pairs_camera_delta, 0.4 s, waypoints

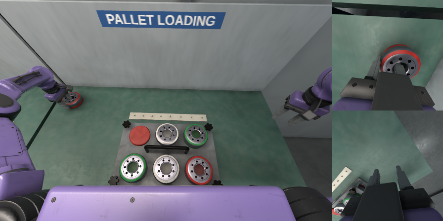R 470 33 516, 0 54 84, 83 48 -30, 48. L -572 -39 757, 0 55 84, 17 -82 54, 39. Base. Head 0 57. Camera 645, 0 -54 -84

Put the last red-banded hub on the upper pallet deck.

R: position x=+1 y=+1 z=+0 | L: position x=+4 y=-34 z=-53 rotation rx=+0.7 ry=+0.3 rz=+0.4 grip=-11
